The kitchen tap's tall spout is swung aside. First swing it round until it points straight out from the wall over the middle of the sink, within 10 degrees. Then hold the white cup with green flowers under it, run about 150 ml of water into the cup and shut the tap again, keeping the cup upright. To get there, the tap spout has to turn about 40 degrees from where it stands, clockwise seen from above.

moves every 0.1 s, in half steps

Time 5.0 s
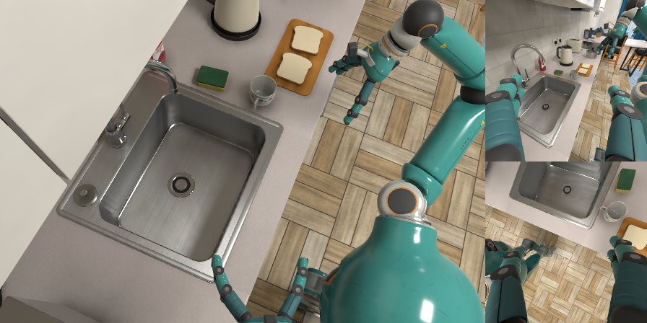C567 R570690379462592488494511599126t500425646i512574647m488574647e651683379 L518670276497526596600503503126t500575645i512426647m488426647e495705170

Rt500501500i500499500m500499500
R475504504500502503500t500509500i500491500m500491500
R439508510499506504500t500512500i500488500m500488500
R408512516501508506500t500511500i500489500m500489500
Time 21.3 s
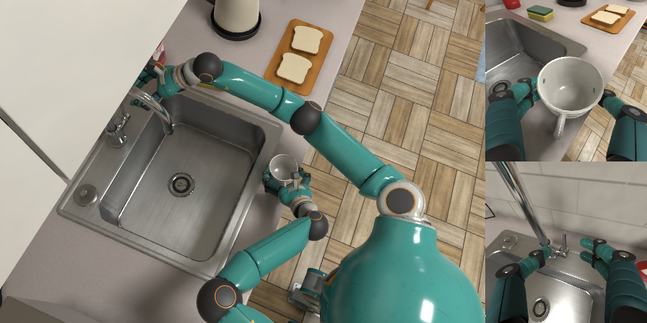C567 R442730397418557502503500600042t500470645i512529646m488529646e556728381 L547764355481556580597500523074t500551645i512460647m488459646e502710263

R496504499t500503500i500496500m500497500 L498496499
R477518498t500504500m500496500 L496478499500498500500
R457530499499500502500i500496500 L487458501500494500500e501468496
R451534497t500504500i500496500m500496500 L466452500500486500500e500462493
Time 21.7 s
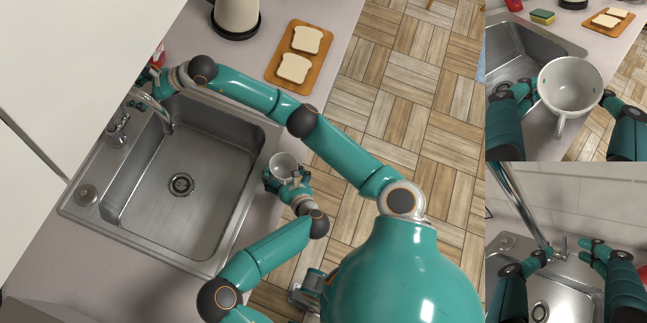C567 R437733397417556502503500600036t500473645i512525646m488526646e553727378 L545759355479556580597500525074t500551645i512460647m488459647e502707263

R460528498502502501500t500504500i500496500m500496500 L441456500500478500500e496468488
R467522499t500504500i500496500m500496500 L420468502500470500500e492480484
R473518500t500504500i500496500m500496500 L406480505501466498500e494490488
R483514500t500504500i500496500m500496500 L399492507501466498500e493500490
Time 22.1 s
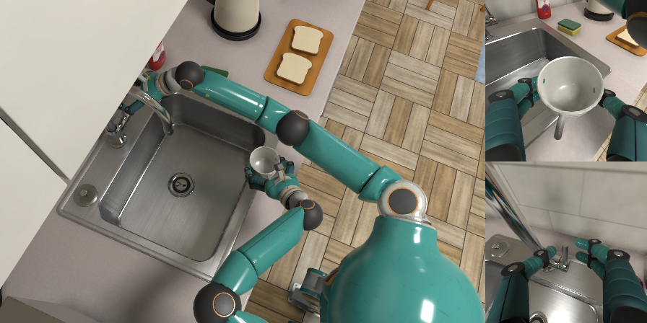C567 R429738397417556503503500600027t500477645i512521646m488522646e546725371 L529753356463556574590500544074t500551645i512460647m488459647e500702260

R492504501t500504500i500496500m500496500 L398500506500468500500e495504494
Rt500504500i500496500m500496500 L397502508502470501500e493508493
Rt500504500i500496500m500496500 L395502509502472501500e493508493
Rt500504500i500496500m500496500 L395502509500476500500
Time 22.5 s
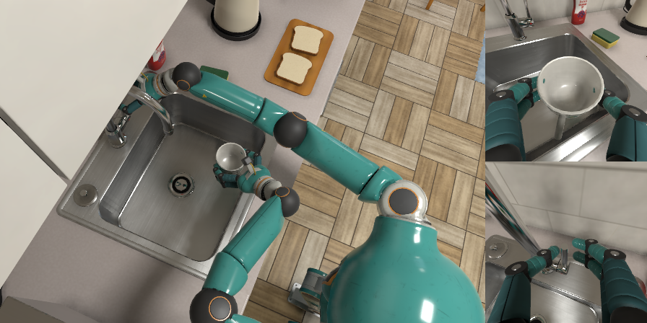C567 R428739397417556503503500600018t500482645i512517646m488517646e545724370 L506753358447556564577500564074t500551645i512460647m488459647e499703258

Rt500504500i500496500m500496500 L397500510500478500500
Rt500504500i500496500m500496500 L400494513500482500500
Rt500499500i500496500m500496500 L408492513500486500500
Ri500496500m500496500 L419488511500490500500
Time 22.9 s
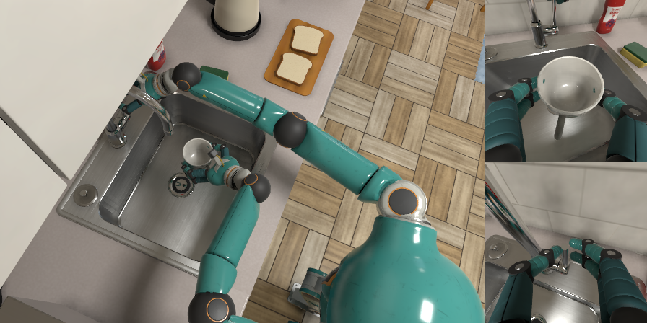C567 R428739397417556503504500600011t500485645i512513646m488513646e545724370 L486753360440556557569500573074t500551645i512460647m488459647e498705257

Ri500496500m500496500 L434486510500494500500
Ri500496500m500496500 L445484508502496501500
Ri500496500m500496500 L455484508502496501500
Ri500496500m500496500 L474488506
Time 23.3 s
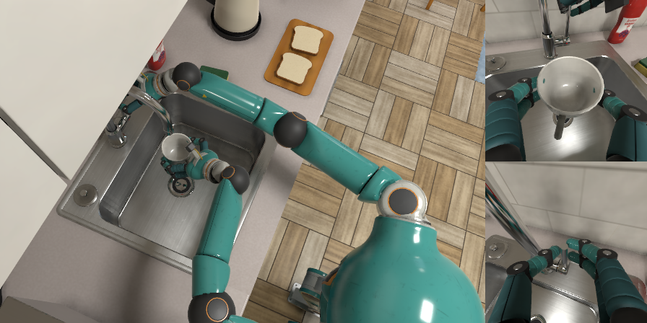C567 R428739398417556503504500600009t500483645i512508646m488509647e545724370 L471750362437556554565500576074t500551645i512460647m488459647e498706258

Rt500503499i500499499m500498499 L493494503
Rt500510497i500495497m500494497
Rt500516494i500491495m500489495
R501500498t500515493i500490495m500488494 L498500499
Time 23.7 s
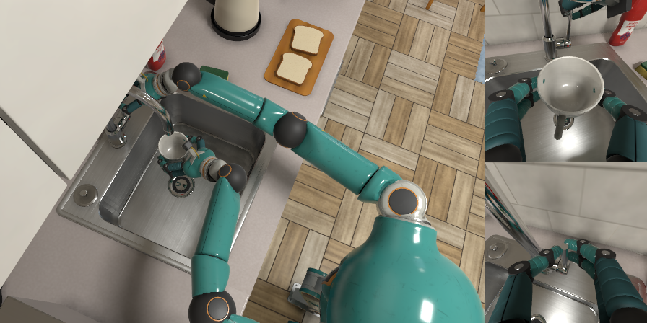C567 R428739397417556503504500600004t500486645i512504645m488509646e545724370 L470749363437556554564500576074t500551645i512460647m488459647e498705258

R510500497499500502500t500515494m500486494
R519500494499500504500t500512495i500492497
R525502493499500504500t500514494i500491496m500485493
R525504493499500504500 L503498500
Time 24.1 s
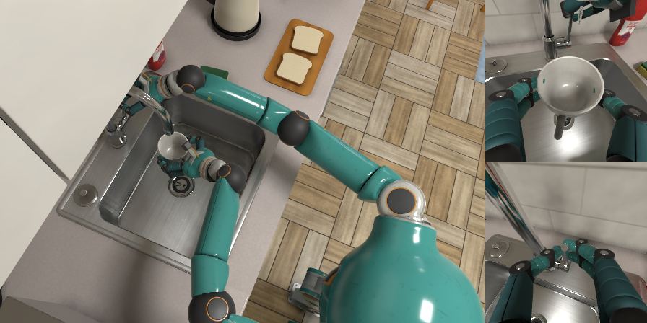C567 R431739396416554503504500600002t500487645i512502644m488509647e549729374 L470749363437556554564500576074t500551645i512460647m488459647e498706258

R523506492499500504500i500493497m500484493
R523506492499500504500
R516504494
R508502499t500514493i500496498m500482492
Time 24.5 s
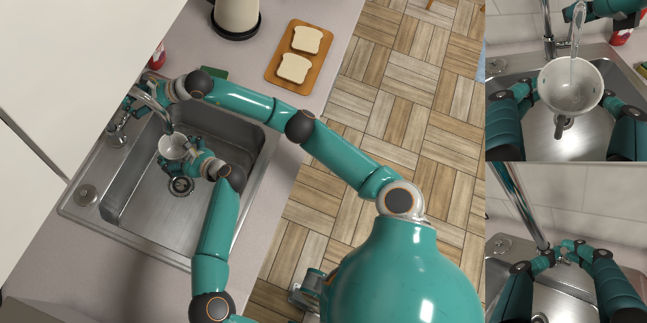C567 R434740395414551504504500600001t500487645i512500644m488510647e554734378 L470749363437556554564500576074t500551645i512460647m488459647e498706258

hold
hold
hold
hold
